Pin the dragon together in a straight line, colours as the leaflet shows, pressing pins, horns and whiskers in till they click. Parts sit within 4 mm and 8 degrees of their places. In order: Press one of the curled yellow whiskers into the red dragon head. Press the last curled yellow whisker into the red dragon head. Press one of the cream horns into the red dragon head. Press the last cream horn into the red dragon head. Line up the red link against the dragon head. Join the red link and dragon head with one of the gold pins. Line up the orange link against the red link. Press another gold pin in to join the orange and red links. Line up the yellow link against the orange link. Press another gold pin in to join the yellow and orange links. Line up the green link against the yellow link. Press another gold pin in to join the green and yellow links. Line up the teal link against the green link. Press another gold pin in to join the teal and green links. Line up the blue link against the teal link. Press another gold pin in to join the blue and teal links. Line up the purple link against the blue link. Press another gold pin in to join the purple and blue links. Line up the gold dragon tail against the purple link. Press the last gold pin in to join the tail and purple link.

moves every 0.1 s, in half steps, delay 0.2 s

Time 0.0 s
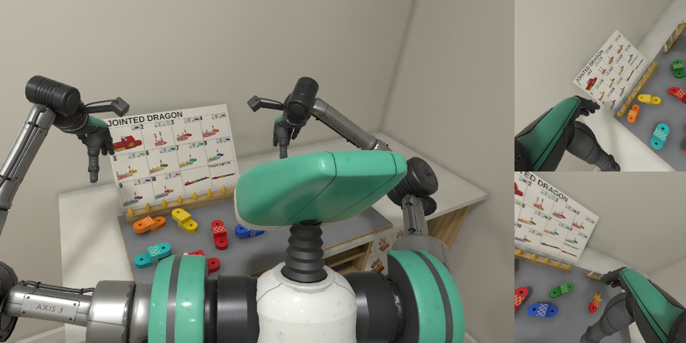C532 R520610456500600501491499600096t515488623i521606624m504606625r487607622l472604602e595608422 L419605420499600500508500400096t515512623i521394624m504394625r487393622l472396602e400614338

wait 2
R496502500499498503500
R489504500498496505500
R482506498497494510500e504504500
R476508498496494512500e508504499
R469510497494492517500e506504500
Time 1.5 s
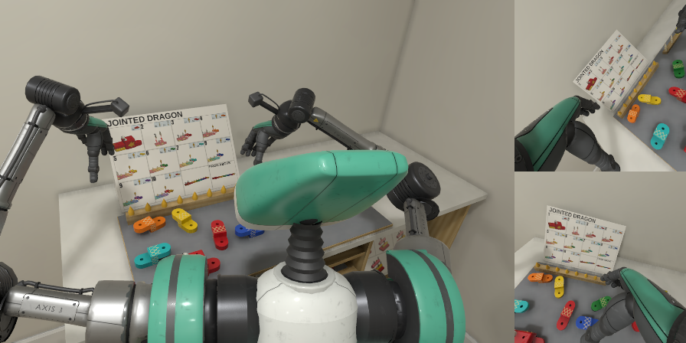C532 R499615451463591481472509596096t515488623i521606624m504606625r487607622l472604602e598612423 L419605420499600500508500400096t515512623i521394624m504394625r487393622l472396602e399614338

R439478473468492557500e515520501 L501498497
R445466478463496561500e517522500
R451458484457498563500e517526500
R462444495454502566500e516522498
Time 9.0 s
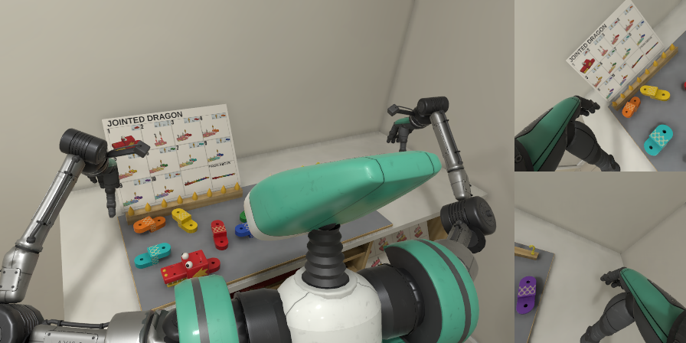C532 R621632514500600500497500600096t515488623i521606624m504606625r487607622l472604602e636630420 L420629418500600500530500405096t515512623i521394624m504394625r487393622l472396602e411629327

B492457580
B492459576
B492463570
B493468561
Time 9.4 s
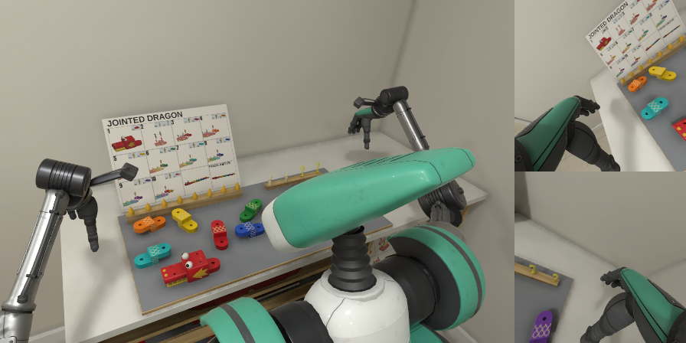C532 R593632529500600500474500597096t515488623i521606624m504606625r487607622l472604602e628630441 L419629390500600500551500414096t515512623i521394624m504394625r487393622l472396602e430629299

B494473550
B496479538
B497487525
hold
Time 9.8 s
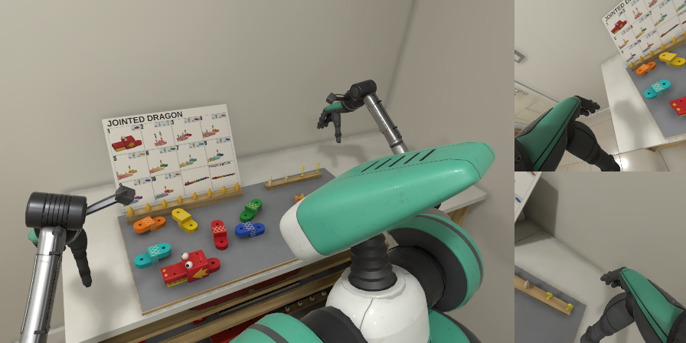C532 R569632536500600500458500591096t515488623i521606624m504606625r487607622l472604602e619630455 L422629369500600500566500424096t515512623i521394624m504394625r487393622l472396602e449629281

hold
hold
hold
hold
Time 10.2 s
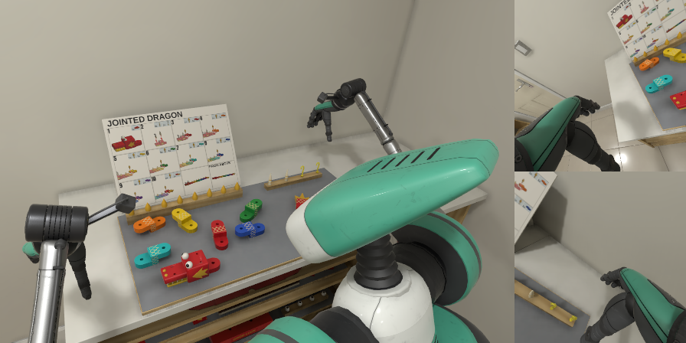C532 R563632537500600500454500589096t515488623i521606624m504606625r487607622l472604602e616630459 L423629363500600500569500427096t515512623i521394624m504394625r487393622l472396602e454629277

hold
hold
hold
Rm500499500
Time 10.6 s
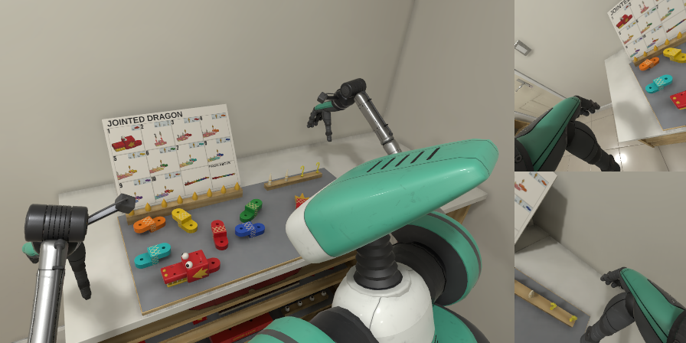C532 R563632537500600500454500589096t515488623i521606624m504606625r487607622l472604602e616630459 L423629364500600500569500427096t515512623i521394624m504394625r487393622l472396602e454629277

Ri498500500m500485500r500492501l500499501
Ri496500500m500453485r500462496l502480507
Ri495500500m501444465r502437471l505448499
Ri496500500m502456453r502445450l507437472
Rm502481463r502471454l505457453
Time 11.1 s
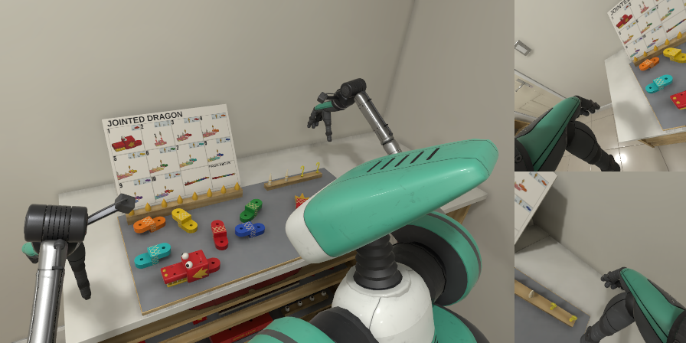C532 R563632537500600500454500589094t515488623i519606624m504588624r487595623l472600604e616630458 L423629364500600500569500427096t515512623i521394624m504394625r487393622l472396602e454629277

Rr501494474l502484460
Rm501499494l500499483
Rl501500497
Rr500500498l501500498
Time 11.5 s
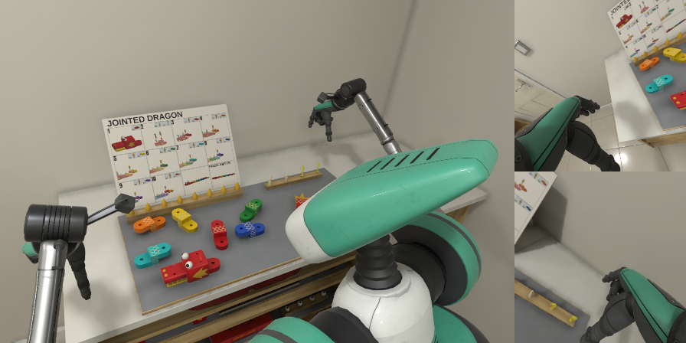C532 R563632537500600500454500589072t515488623i515605624m506544576r489540572l478538566e616630458 L423629364500600500569500427096t515512623i521394624m504394625r487393622l472396602e454629277

Rr500500498 Li501500500r500508501l500501501
Rr500500498 Li502500500m501500500r500538496l502520507
Rr500500498l500500498 Lm502500500r502563471l505552499
Rr500500498 Li502500500r502555450l507563472
Lr502529450l505543453
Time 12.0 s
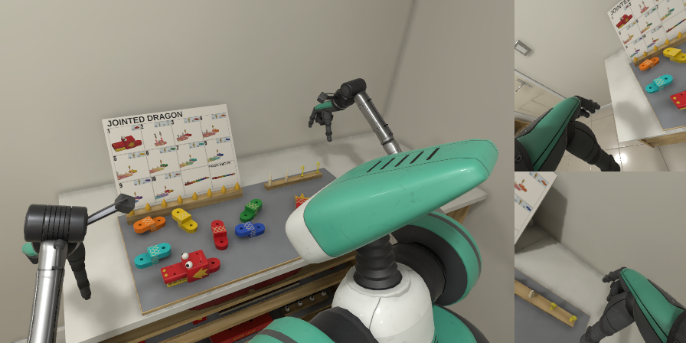C532 R563632537500600500454500589072t515488623i515605624m507544575r490540569l479538561e616630458 L423629364500600500569500427096t515512623i522395624m504394625r487405623l472400604e454629277

Lr501506474l502516460
Rr500501499 Ll500501483
Lr501500498l501500497
R502508499t500505502i500490502 L498504494500506500500t500495501i500508501m500506500r500500496l501499497
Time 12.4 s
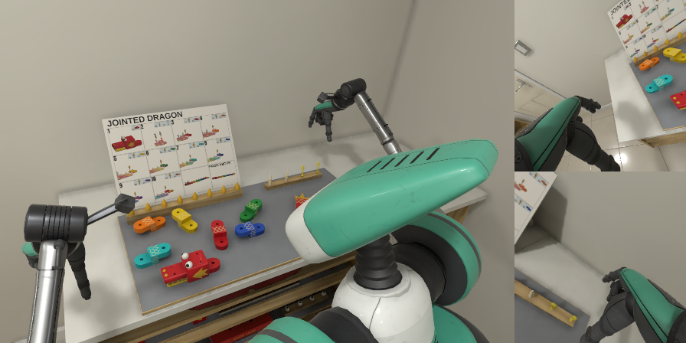C532 R563632537500600500454500589072t515488623i515605624m507544575r490539567l479539560e616630458 L423629364500600500569500427096t515512623i524395624m506394625r489460570l478462566e454629277

R505524496t500511502i500484502 L491514486500514500500t500489501i500514501m500511500
R509546495t500511501i500484501 L485526476500528500500t500489501i500514501m500512500r500500498
R510566492t500512500i500489500 L479536465500540500500t500487500i500511500m500512500l500500499
R512578491500502500500t500510500i500490500 L476538464503540501500t500488500i500511500m500512500
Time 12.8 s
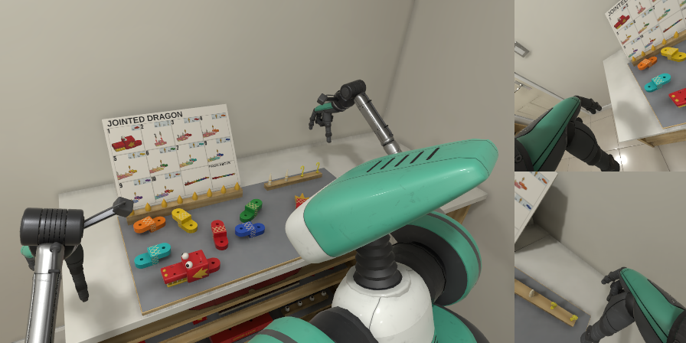C532 R563634537500600500454500589063t515492624i515596626m507544575r490540566l479539560e618631458 L422630362500600500566500425092t515507624i524402626m506399625r490460567l479461561e455629275

R514582491t500511500i500488500 L477532468503534501500t500487500i500511500m500512500
R512574493t500512500i500489500 L486522480500524500500t500498500i500499500m500503500
R511562494t500510500i500489500 L494510489500512500500t500488500i500504500m500505500r500500499l500500499
R507540495t500510500i500488500 Lt500499500m500502500r500499500
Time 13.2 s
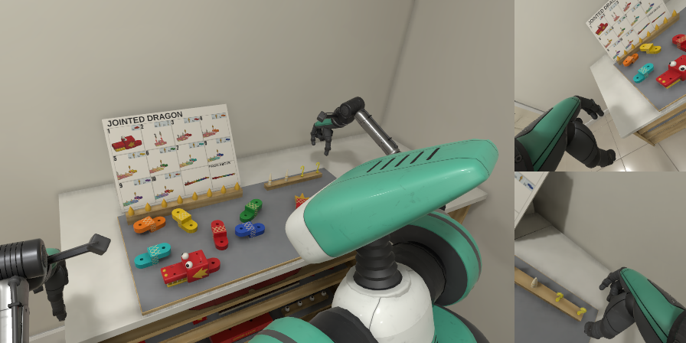C532 R566649535500600501455500589042t515506625i515581626m507544575r490540566l479539560e627636455 L418638356500600500544500410061t515492624i524417626m506414625r490460566l479461560e461626266

R503518497t500509500i500494500 Lt500496500i500504500m500505500
Rt500509500i500494500 Lt500494499i500503499m500504499
Rt500510500 Lt501479497i499509499m500510498r500500498l501500498
Rt500508498i501488497m500500498r500500499l500501499 Lt500498500i500502500m500502500r500501500l501500500
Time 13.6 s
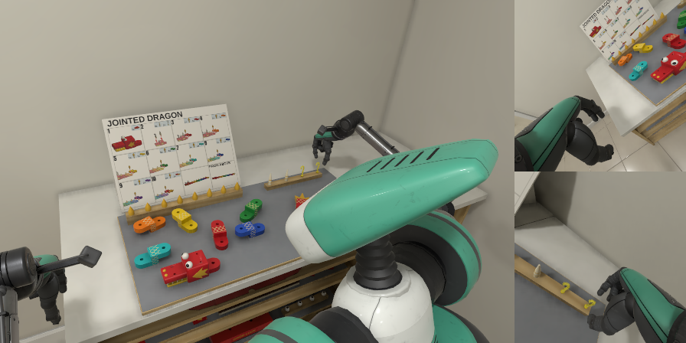C532 R567658534500600501455500589023t515518625i515568626m507544575r490540566l479539560e632638453 L417639355500600500539500408052t515487624i524420626m506419625r490459566l478461559e462626265

Rt500501500i500498500m500500499r500499500l500501500 Lt500505501i500498501m500499501l500500501
Rt500502499i500498499r500499500 Lr500500501
Rt501513497i501491497m500500499r500500498l500500499 Li500497500l500500501
Rt500501500i499503500m500500501r500501500l501500500 Lt500502500
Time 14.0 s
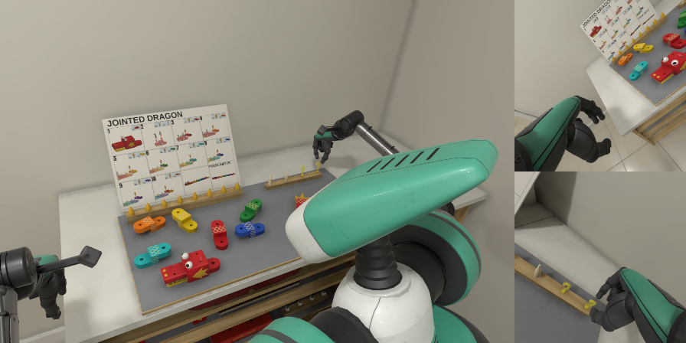C532 R567658534500600500455500589009t515528624i516560624m507544574r490540566l479539559e631638453 L417639355500600500539500408041t515479624i523424625m506423625r490460566l479461559e462626265

Rt500503500i500498500m499500500r500501500
Rt499494502i499508502m500500501l500500501
R501502502t500499501i500501501
R500512504t500503501i500499501
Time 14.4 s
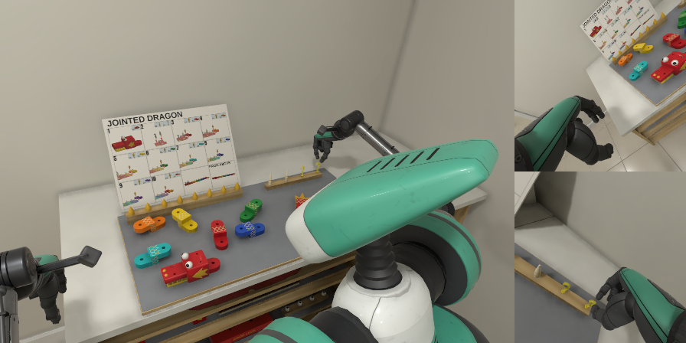C532 R567658534500600500455500589005t515532623i516560624m506544574r490540565l479539559e631638453 L417639355500600500539500408048t515485625i524421626m506422625r490460566l479461560e462626265

R496524508498500501500t500505500
R496530506t500505500i500496500 L500500500
R497528503t500505500i501495500
R500518500t500504500i501495500
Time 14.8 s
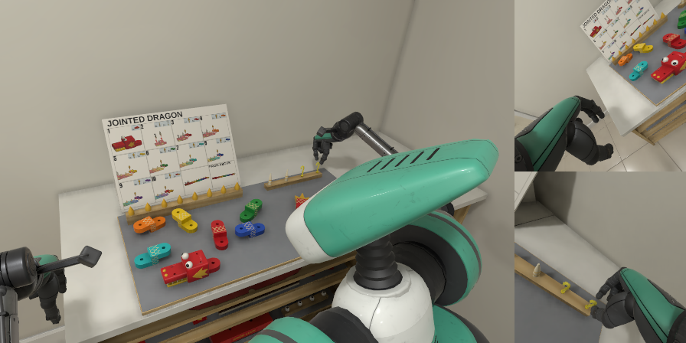C532 R567660535500600500455500589004t515533625i516560626m507544574r490540566l478539560e631639453 L417639355500600500539500408049t515485625i524421626m506422625r490460566l479461560e462626265

Rt500504500i501495500
Rt499505500i500495500
Rt500501499i500498499
Rt501509497i502490496m500500498r500500499l501500499
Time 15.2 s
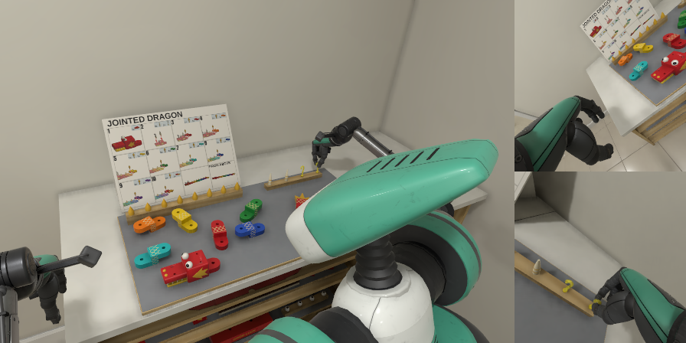C532 R566665536500600500455500589000t515538625i517555626m507544574r490540566l478539560e631639452 L417639355500600500539500408049t515485625i524421626m506422625r490460566l479461560e462626265

R502498499t502515494i503484493m500500497r500500497l501500497
R502488499t502518493i502487493
R499472498t502516494i501493496m500500497r500500497
R496448495m500500497r500500497l501500498
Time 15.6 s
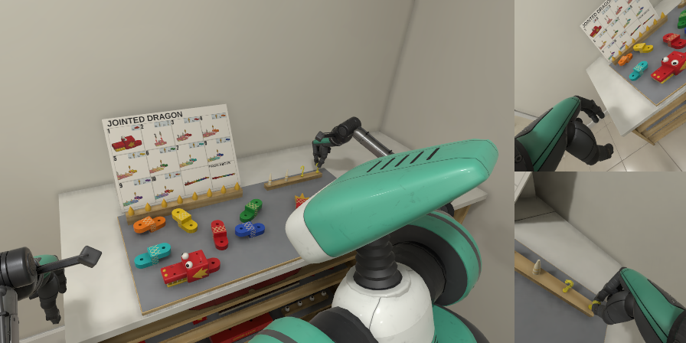C532 R567664536500600500455500589000t515537625i517550625m507544573r490540565l479539559e631639452 L417639355500600500539500408049t515485625i524421626m506422625r490460566l479461560e462626265

R489434487t502513495i502490495m500500497l501500498
R466444459500502500500t502510496i502488495m500500497r500500497l500500498e493486505
R440470430t502510497m500500497r500500497l500500498
R426488414500504500500
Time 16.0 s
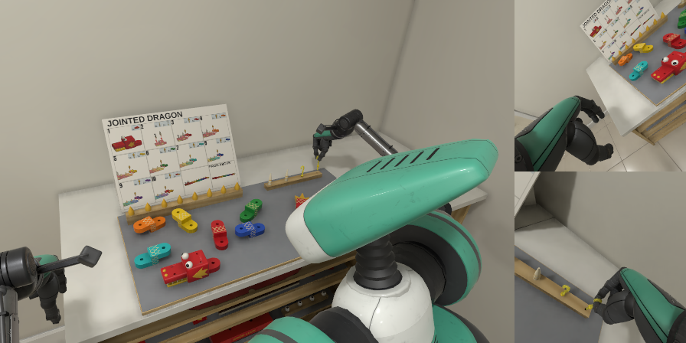C532 R566656535500600500455500589000t515541623i517554625m507544569r490540561l479540556e629638454 L417639355500600500539500408049t515485625i524421626m506422625r490460566l479461560e462626265

R422492409t502513495i502485493m500500497r500501497l500501498
R422494409500504500500t503516493i503482492m500500497l500501498
R424496409t503519492i504480491
R424496411498502501500t504522490i505478489m500501498r499501499l500501499
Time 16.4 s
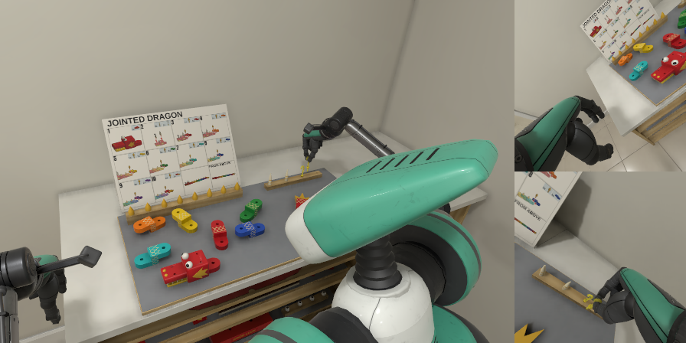C532 R552651519500600501457499590000t515541624i516553625m507544566r490540558l479540553e628638454 L417639355500600500539500408049t515485625i524421626m506422625r490460566l479461560e462626265

R424496411498502501500t504524489i505475487l500501499e452508514
R423494411498504501500t504525488i505474486r500502499e444506514
R422494409e435506515
R422496409498504501500e426508514
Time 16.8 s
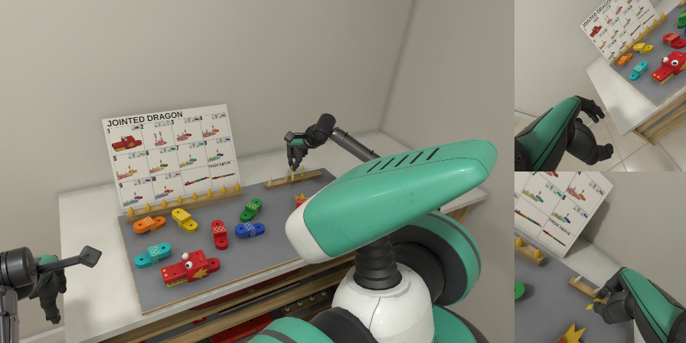C532 R537650501500600501459499591000t515541623i517553625m507545563r490541557l478541552e621640456 L417639355500600500539500408049t515485625i524421626m506422625r490460566l479461560e462626265

R423496411
R423494411500504500500
R424494411e415490501
R422494409498502501500e422466501
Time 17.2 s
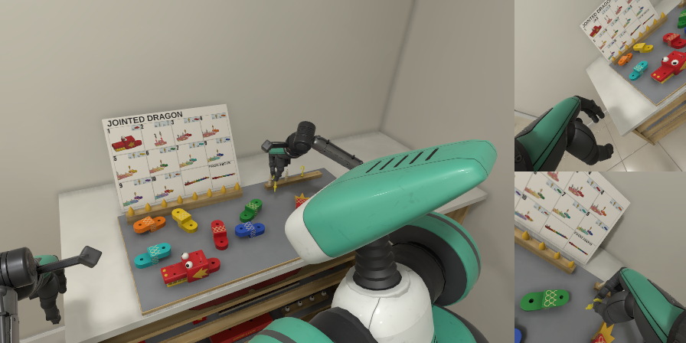C532 R521649483500600501462499592000t515542623i517552625m507545563r490543556l478542551e607641459 L417639355500600500539500408049t515485625i524421626m506422625r490460566l479461560e462626266

R422494409497502499500e427448499
R424498409497502499500e423440494
R424494409498502501500e422434486
R424494409498504501500e421430478
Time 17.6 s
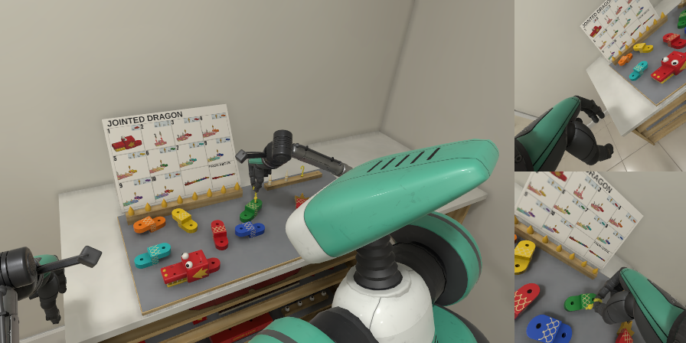C532 R505648465500600501464499593000t515542623i517552625m507545563r490543556l478542551e590636460 L417639355500600500539500408049t515485625i524421626m506422625r490460566l479461560e462626265

R422494409e421428470
R424496409498502501500t506524488e419428460
R424496409498502501500e419426449
R424494409500504500500e418436439
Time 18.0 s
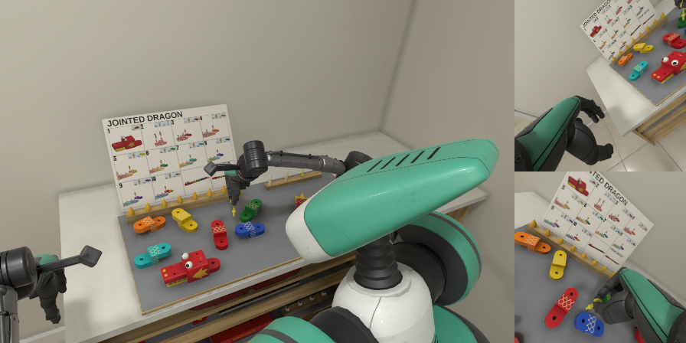C532 R489647447501600501466499594000t515542623i517552625m507545563r490543556l478542551e574622455 L417639355500600500539500408049t515485625i524421626m506422625r490460566l479461560e462626265

R424494409e418442428
R424494409498502501500e419464423
R424494411498502501500e421480418
R425506412498504501500
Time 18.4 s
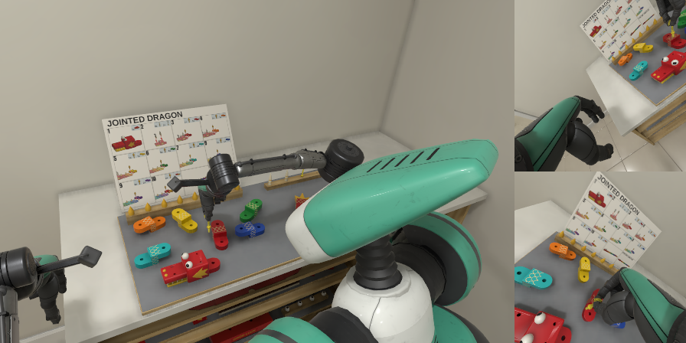C532 R474647429501600501469499595000t515542623i517552625m507545563r490543556l478542551e557609443 L417639355500600500539500408049t515485625i524421626m506422625r490460566l479461560e462626265

R429520417
R447536436501502502500
R466540459
R484528480
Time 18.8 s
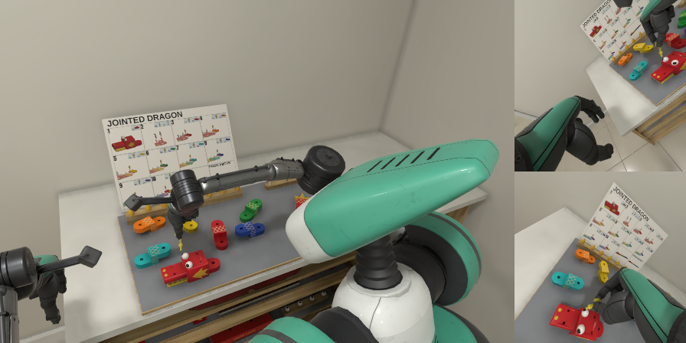C532 R458647412501600501471500596000t515542623i517552625m507545563r490543556l478542551e541608426 L417639355500600500539500408049t515485625i524421626m506422625r490460566l479461560e462626265

Rt504517493i503481491
Rt504509497i502489495m500500499r499501499l500501499
hold
Ri501489495
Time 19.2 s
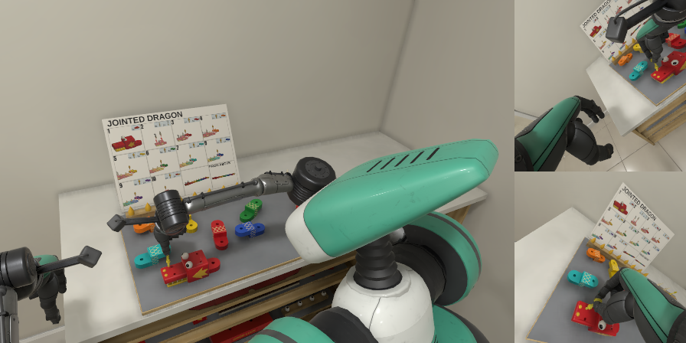C532 R453653406500600501471499596000t515542623i517553625m507545563r490543556l478542551e537611420 L417639355500600500539500408049t515485625i524421626m506422625r490460566l479461560e462626265

hold
hold
R506504504507494502500
R510506509511488502500
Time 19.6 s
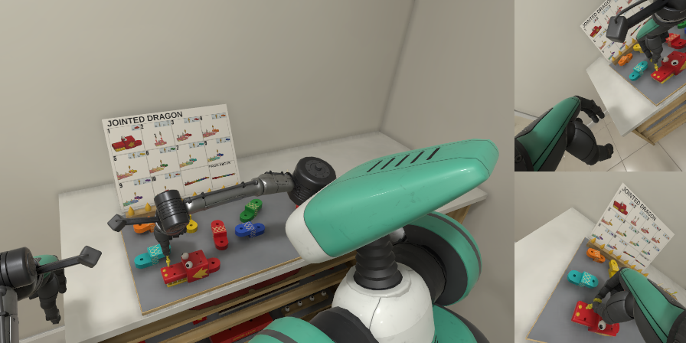C532 R454653406500600501471499596000t516540624i516553625m507545562r490544555l478543550e537611421 L417639355500600500539500408049t515485625i524421626m506422625r490460566l479461560e462626265

R509510507509490501500
R505510502504496500500
R503514501
R501514502
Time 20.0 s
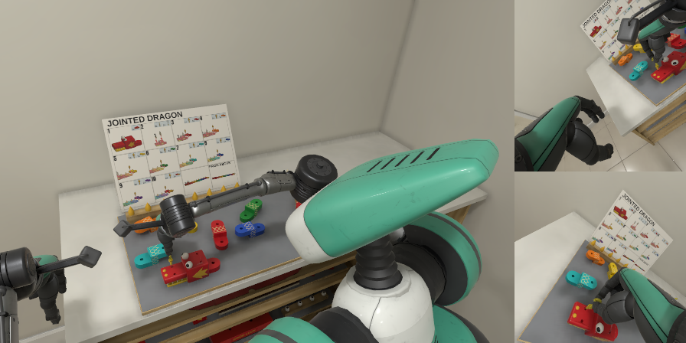C532 R455654408499600507466493594000t516540624i517553625m507545562r490544555l478543550e539611423 L417639355500600500539500408049t515485625i524421626m506422625r490460566l479461560e462626265

R501510502
hold
hold
hold
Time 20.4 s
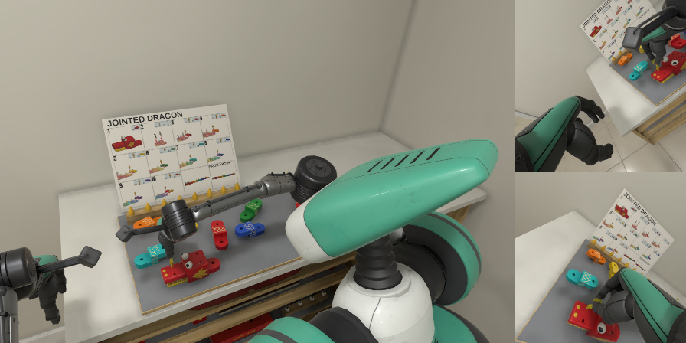C532 R455657408499600507466493594000t516540624i517553625m507545562r490544555l478543550e539612424 L417639355500600500539500408049t515485625i524421626m506422625r490460566l479461560e462626265

R501506497
R501514497500498500500
R501518497
R500514500e500498500
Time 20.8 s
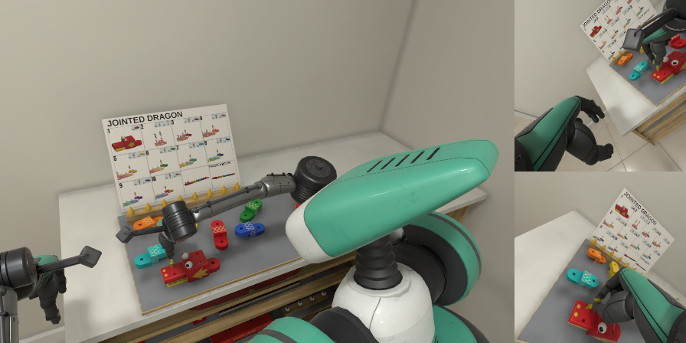C532 R455658408499600507466493594000t516540624i517553625m507545562r490544555l478543550e539612424 L417639355500600500539500408049t515485625i524421626m506422625r490460566l479461560e462626265

hold
Rt502512496i502487495m500500501r500500501l501499501
Rt502514495i503484494
Rt502517493i503482492
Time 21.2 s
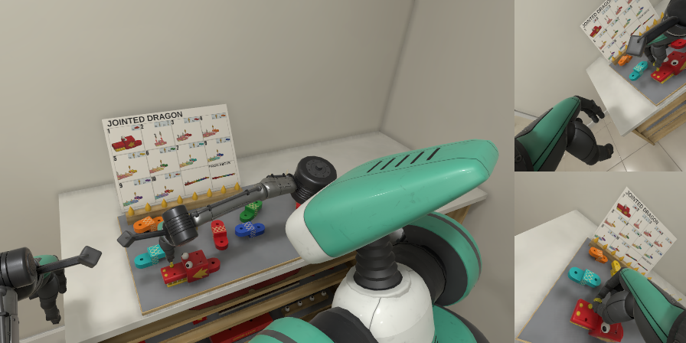C532 R455660408499600507465493593000t516541623i517553625m507545562r490544555l478542550e539612424 L417639355500600500539500408049t515485625i524421626m506422625r490460566l479461560e462626265

Rt503520492i504479490
Rt500510496i500488495
R500502500t499500500i498499499
R502500499t499498500i499501500
R503500501t500498500i500502500
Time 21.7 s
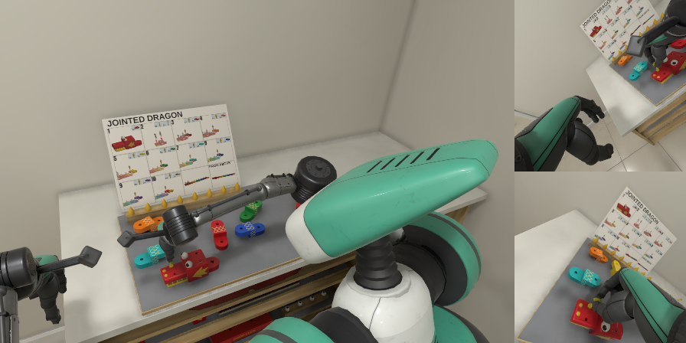C532 R455660408499600507465493593000t516541623i517552625m507545563r490543556l478542551e539612424 L417639355500600500539500408049t515485625i524421626m506422625r490460566l479461560e462626265

Rt501498500i500502500
R500498500t501498500i500503500
R502494499t500491500i499510500m500498503r500498503l500499501
R502486499m500500504r500499504l501498505
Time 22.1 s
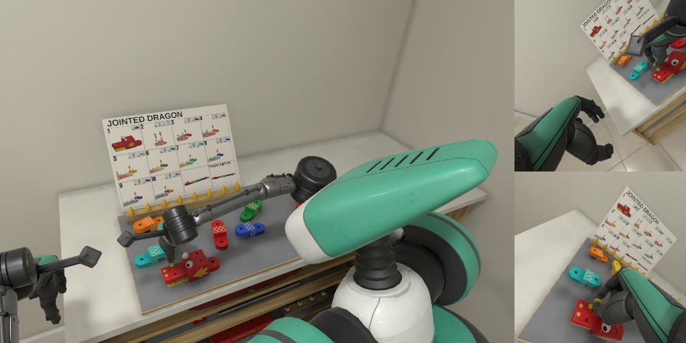C532 R455660408499600507465493593000t516538624i517555625m507545563r490543556l478542551e539612424 L417639355500600500539500408049t515485625i524421626m506422625r490460566l479461560e462626265

R501472502m500500505r500498506l500499504
R501456502t499497501m500500503r500499503l500499503
R516452520m500498505r500500502l500500502
R542462551m499498505r500500502
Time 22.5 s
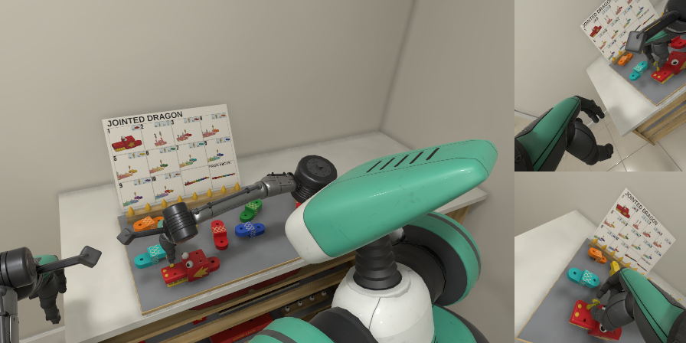C532 R455657408499600507465493593009t516530624i516564625m507545567r490542560l479540555e539611424 L417639355500600500539500408049t515485625i524421626m506422625r490460566l479461560e462626265

R564480581500498500500i499500500l501500502e565486578
R573494595r500500502e579494586
R576502598498498501500m500501502r500500502l500500502e586502583
R576508596497498499500e590508576
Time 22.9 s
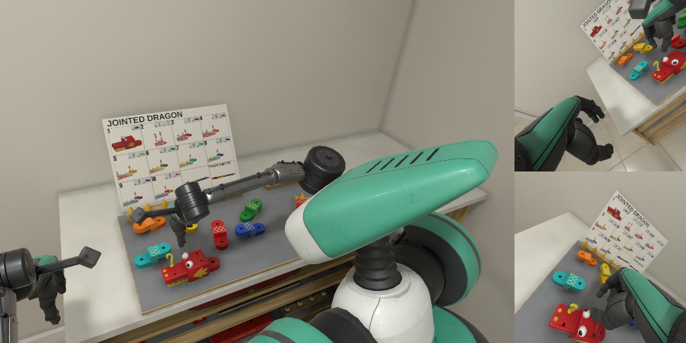C532 R462650416499600507465493593010t515529625i516565625m506542572r490541563l478540557e546608432 L417639355500600500539500408049t515485625i524421626m506422625r490460566l479461560e462626265

R576506596e594506565
R576506596499498498500r500499501l501500501e595510556
R576504596499496498500e599512549
R576506596l501499501e598516541
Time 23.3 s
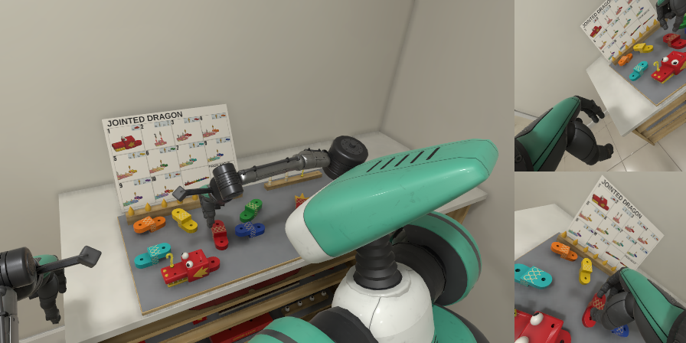C532 R477651436499600506463494593010t515529625i515565625m506543574r490541565l478540559e564609448 L417639355500600500539500408049t515485625i524421626m506422625r490460566l479461560e462626265

R575506594e599514532
R575508594498498501500e601518525
R576504596e600516516
R576504598499498498500
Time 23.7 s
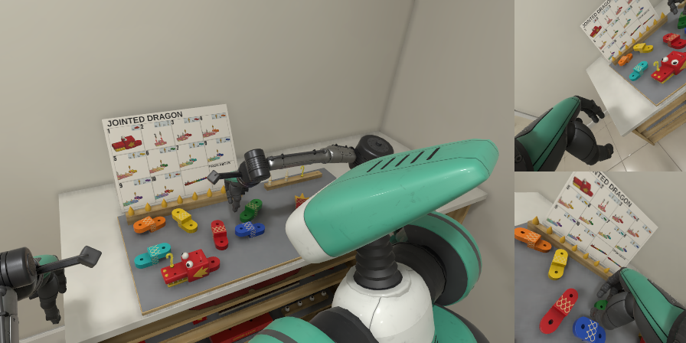C532 R493653455499600505461495592010t515529625i515565625m506543574r490540566l479539560e585612457 L417639355500600500539500408049t515485625i524421626m506422625r490460566l479461560e462626265

R576506596499498498500
R574506596
R576506596500498500500
R576504596500498500500e569512490
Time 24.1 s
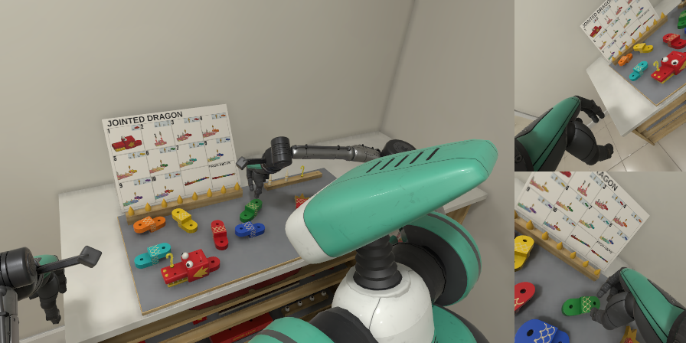C532 R508654474499600503460497591010t515529625i515565625m506543574r490540566l479539560e604616459 L417639355500600500539500408049t515485625i524421626m506422625r490460566l479461560e462626265

R576506596500498500500
R576504596500498500500
R576506596499498498500
R576506596499498498500
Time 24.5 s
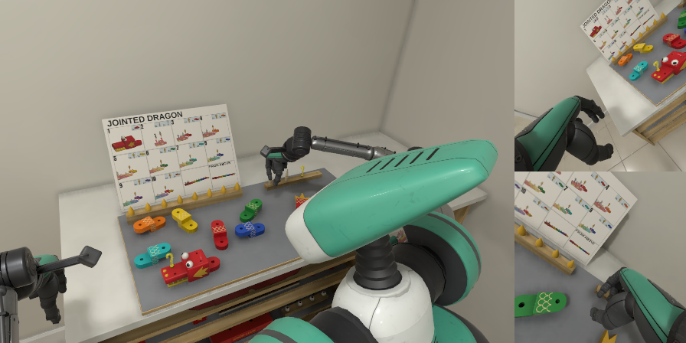C532 R523655494499600502458498591010t515529625i515565625m506543574r490540566l479539560e619619457 L417639355500600500539500408049t515485625i524421626m506422625r490460566l479461560e462626265

R576506596500498500500
R576504596500498500500e524504491
R568506586500498500500
R556506571
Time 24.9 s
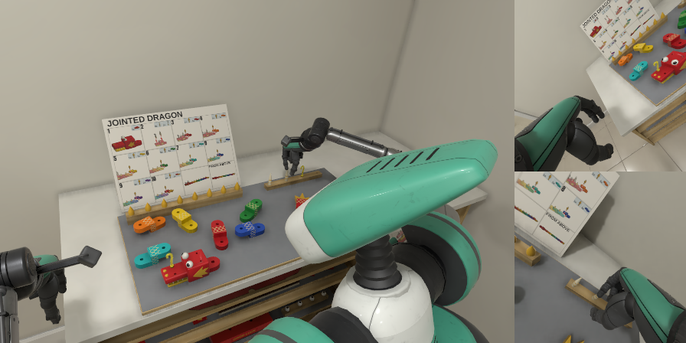C532 R539657513500600501456499590010t515529625i515565625m506543574r490540566l479539560e627623455 L417639355500600500539500408049t515485625i524421626m506422625r490460566l479461560e462626265

R536506546500500500500
R516502522
hold
hold
